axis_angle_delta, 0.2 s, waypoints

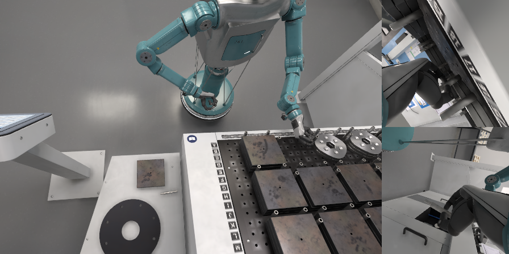R 345 -195 93, 80 17 -57, -21 98 0, 2, tips 17 34 107, 19 57 107, 6 45 63. L 743 98 357, 80 60 -9, -60 76 -24, 2, tips 19 -33 107, 19 -56 107, 6 -45 63. Base. Camera 797 -618 1217, -32 21 -92, 33 94 10

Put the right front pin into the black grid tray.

right position: 0.0 0.0 0.0; gripper: 0.0; thumb: 0.0 0.7 -0.3; index: 0.2 -0.9 -0.7; middle: 0.0 0.0 0.0
left position: 0.1 0.0 -0.1; rotation: -0.88 0.47 0.12 0.1; gripper: 0.0; thumb: 0.0 -0.4 -0.2; index: 0.2 0.5 -0.2; middle: 0.0 0.0 0.0
base: 0.0 0.0 0.0
